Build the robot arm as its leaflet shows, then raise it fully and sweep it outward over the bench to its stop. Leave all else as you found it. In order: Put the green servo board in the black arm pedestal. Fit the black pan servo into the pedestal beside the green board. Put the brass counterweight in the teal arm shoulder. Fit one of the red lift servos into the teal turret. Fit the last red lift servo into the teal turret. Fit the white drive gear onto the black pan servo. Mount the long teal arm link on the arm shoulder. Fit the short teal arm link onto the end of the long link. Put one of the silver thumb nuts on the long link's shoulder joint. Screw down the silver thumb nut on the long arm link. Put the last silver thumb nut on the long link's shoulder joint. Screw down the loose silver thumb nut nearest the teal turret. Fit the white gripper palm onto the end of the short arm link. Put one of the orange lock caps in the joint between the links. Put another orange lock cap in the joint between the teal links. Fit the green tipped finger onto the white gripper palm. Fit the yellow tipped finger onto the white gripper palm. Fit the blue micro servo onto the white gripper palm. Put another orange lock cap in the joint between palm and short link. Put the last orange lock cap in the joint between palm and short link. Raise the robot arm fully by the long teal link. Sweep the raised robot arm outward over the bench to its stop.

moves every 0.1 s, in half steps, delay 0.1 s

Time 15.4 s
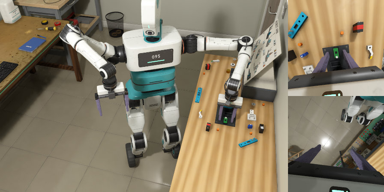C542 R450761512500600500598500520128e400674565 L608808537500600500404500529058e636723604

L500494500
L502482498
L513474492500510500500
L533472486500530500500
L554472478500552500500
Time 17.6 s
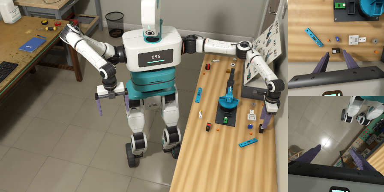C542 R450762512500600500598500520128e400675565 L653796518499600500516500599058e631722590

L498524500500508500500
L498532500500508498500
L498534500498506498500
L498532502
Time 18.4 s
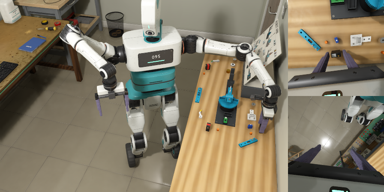C542 R450762512500600500598500520128e400675565 L652806518500600499521501598058e632726590

L500502500
hold
hold
L500500500500500500460
L500500500500500500460
L500500500500500500460
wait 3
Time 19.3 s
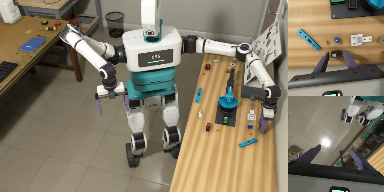C542 R450762512500600500598500520128e400675565 L652807518500600499521501598058e632726590

hold
L500500500500500500460
L500500500500500500490
L500500500500500500490
L500492500500500500490
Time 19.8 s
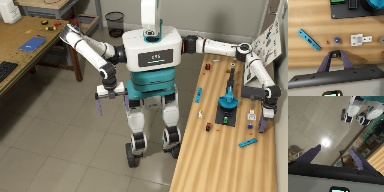C542 R450762512500600500598500520128e400675565 L652807518500600499521501598039e632726590

L500482500
L500472500
L500466498e498478500
L500468498e498480498
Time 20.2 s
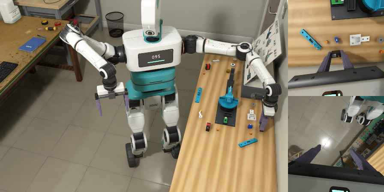C542 R450761512500600500598500520128e400675565 L652802518500600499521501598039e632725590

L500478500
L500488502
hold
hold
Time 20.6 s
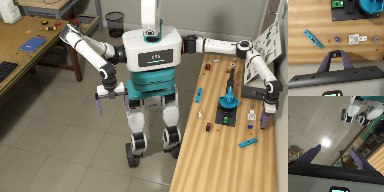C542 R450762512500600500598500520128e400675565 L652798518500600499521501598039e632722590

hold
L498488502
L495476507500498500500
L483466514500484500500
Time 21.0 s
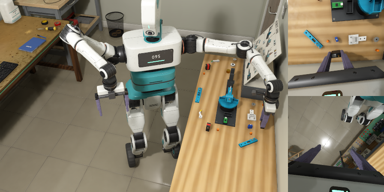C542 R450762512500600500598500520128e400675565 L652796519500600499521501598039e632722591

L472464521502468500500
L459472533502450502500
L446482542500434502500
L435492552500424502500
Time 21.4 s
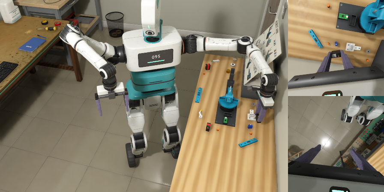C542 R450762512500600500598500520128e400675565 L645790524501600500492500600039e634719597

L426502555500420502500
L424510557500418502500
L426516557500418502500
L434520554502422502500e506506536
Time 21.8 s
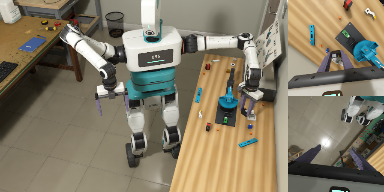C542 R450762512500600500598500520128e400675565 L629790536501600499437501577039e637721610

L439522549502426502500
L446524540500438502500
L457524533500452502500
L470524522500472502500
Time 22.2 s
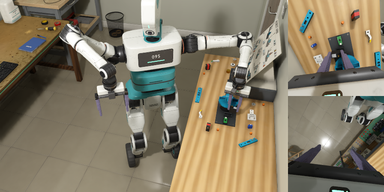C542 R450762512500600500598500520128e400674565 L616795545501600500407501537039e638723617

L483526512500490502500
L493520505
L498512502
hold
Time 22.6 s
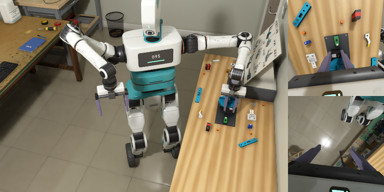C542 R450762512500600500598500520128e400674565 L613800548500600500404500529039e639724618

L500502500
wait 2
L500500498
L498502496
L498506498
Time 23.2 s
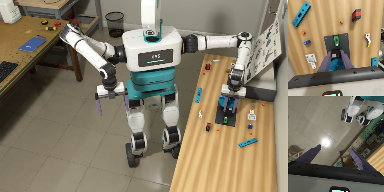C542 R450761512500600500598500520128e400674565 L613801548500600500404500529039e639724618

L500510498
L500510500
L500510500
hold
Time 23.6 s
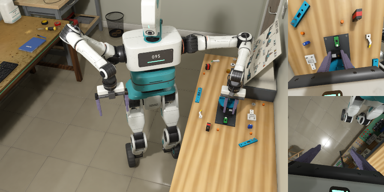C542 R450761512500600500598500520128e400674565 L613802547500600500404500529039e639725617

hold
hold
L500504500
L500508500
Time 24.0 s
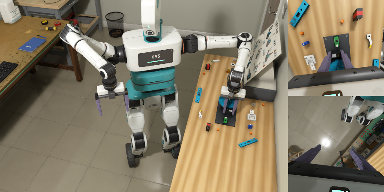C542 R450762512500600500598500520128e400674565 L613803547500600500404500529039e639725617

L500510500
L500510500
L500510500
L500510500
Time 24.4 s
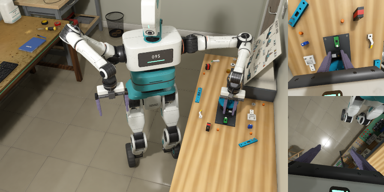C542 R450761512500600500598500520128e400674565 L613805547500600500404500529039e639725617

L500510500
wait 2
L500504500
L500498500
L500496500
hold
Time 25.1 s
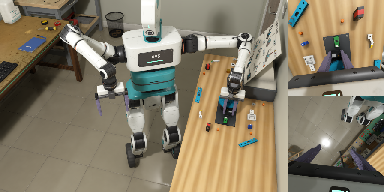C542 R450762512500600500598500520128e400675565 L613805547500600500404500529039e639725617

hold
L500496500500500500514
hold
hold
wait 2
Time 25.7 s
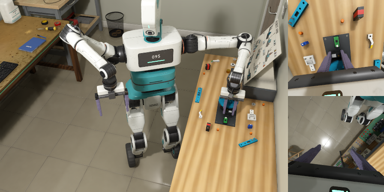C542 R450761512500600500598500520128e400674565 L613805547500600500404500529045e639725617

hold
L500494502
L498482502
L498468500
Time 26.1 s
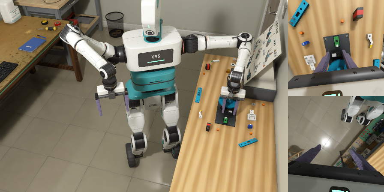C542 R450762512500600500598500520128e400674565 L613803548500600500404500529053e639725617

L500456498
L502440500
L502422500
L502412500e498476500
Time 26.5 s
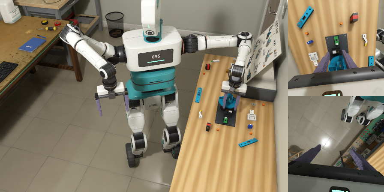C542 R450762512500600500598500520128e400674565 L613792548500600500404500529053e639724618

L502412498
L500420498
L500434500
L500450500
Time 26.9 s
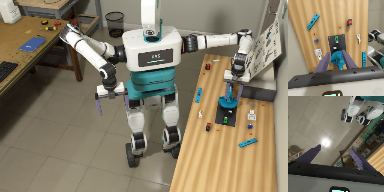C542 R450762512500600500598500520128e400674565 L613774547500600500404500529053e638719618

L498464500
L498478500
hold
hold
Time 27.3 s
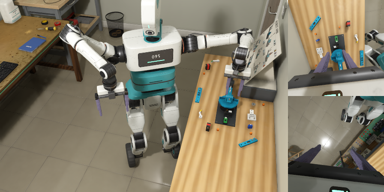C542 R450762512500600500598500520128e400674565 L613766547500600500404500529053e638717616

hold
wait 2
B500500505
B500500515
B500500526
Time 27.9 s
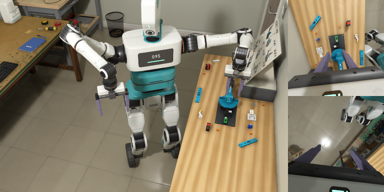C542 R451762512500600500598500521128e400674564 L614767548500600500404500528053e638717617

R502500500 L502500502 B500500535
L502500502 B500500544
R502500500 B500500553
L500500502500498500500 B500500560
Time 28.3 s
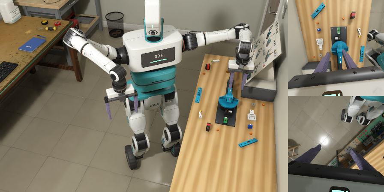C542 R465762507500600500595500533128e407674554 L622767563500600500401500517053e637717631

B500500566
B500500572
B500500576
R502500500 B500500578
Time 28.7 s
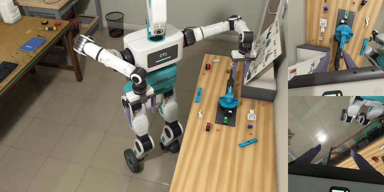C542 R490762502500600500586500552128e422674537 L631767589500600500400500495053e633717659

L502500502 B500500579
B500500578
L500500500 B500500577
B500500574
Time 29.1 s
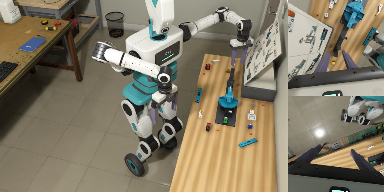C542 R519762503500600500571500571128e445674521 L636767622500600500404500471053e620717690

B500500569
B500500563
R498500500 B500500556
B500500548
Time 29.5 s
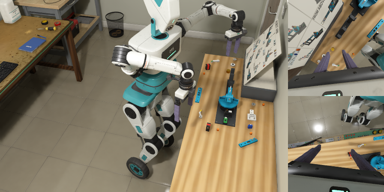C542 R543762510500600500555500584128e468674512 L633767650500600500412500452053e603717714

L500500498 B500500540
B500500530
R500500498 B500500520
R498500498 L500500498 B500500509
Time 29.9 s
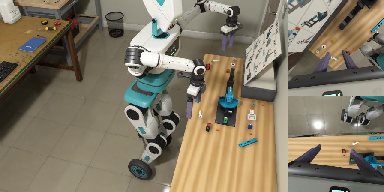C542 R555762515500600500545500589128e482674509 L629767664500600500418500443053e591717726

R498500498
hold
hold
hold
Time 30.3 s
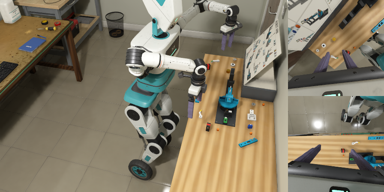C542 R555762515500600500545500590128e483674508 L629767665500600500418500442053e590717727

L504510496500510500491
L507524491500522500500
L511542487500532500500
L516560482500542500500
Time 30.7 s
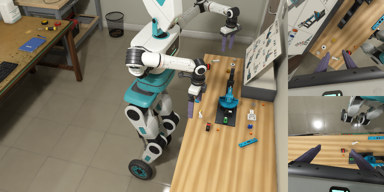C542 R556762515500600500545500590128e483674508 L630770664500600500413500451053e590717727

L524584477498550500500
L528600477498554500500
L526596479498550500500
L522580481498542498500e518506480
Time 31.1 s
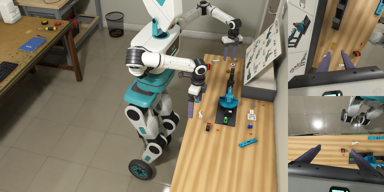C542 R556762515500600500545500590128e483674508 L635789659499600500401499487044e594720723

L515560486500524498500e513506486
L509540491500510498500e509508491
L504524498e504502496
L502512500e500500500
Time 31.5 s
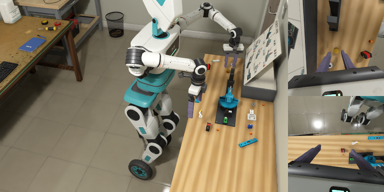C542 R556761515500600500545500590128e483674508 L638801657500600500400500504044e598722719

L500504500
hold
hold
L496514498
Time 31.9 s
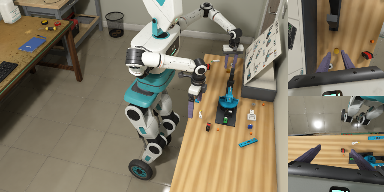C542 R556761515500600500545500590128e483674508 L638802657500600500400500503044e598722719

L494528497
L496534498
L500532498
L500522500
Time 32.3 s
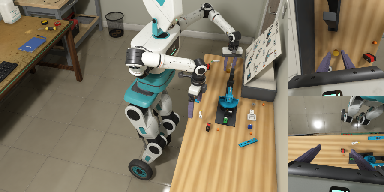C542 R556762515500600500545500590128e483674508 L637808656500600500400500503044e598723719

L500510500
L500504500
hold
hold
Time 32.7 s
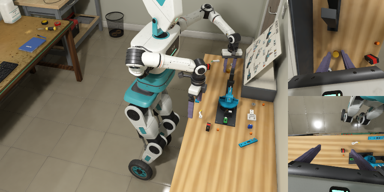C542 R556762515500600500545500590128e483674508 L637810656500600500400500503044e599724718

hold
L500500500500498500460
L500500500500498500460
L500500500500500500460
hold
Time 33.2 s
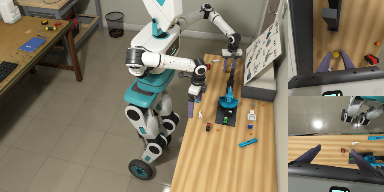C542 R556762515500600500545500590128e483674508 L637810656500600500400500502036e599724718

L498500500500500500475
hold
L500492500
L500480500
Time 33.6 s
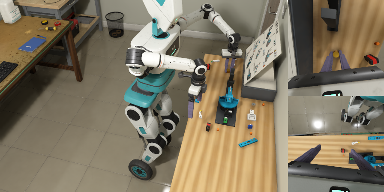C542 R556762515500600500545500590128e483674508 L637810656500600500400500503025e599724719

L500470500
L500464502
L500468502
L500478500
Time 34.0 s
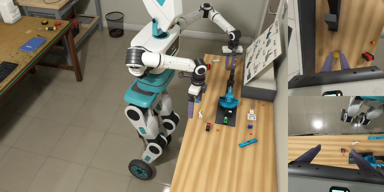C542 R556762515500600500545500590128e483674508 L637804657500600500400500502025e598723720

L502488500
hold
hold
hold
L493490495
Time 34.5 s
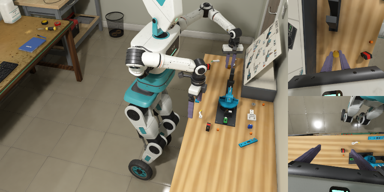C542 R556762515500600500545500590128e483674508 L637801657500600500400500503025e598722720

L486480485
L475474473500502500500
L463472458500504500500
L450470435500506500500e520478467
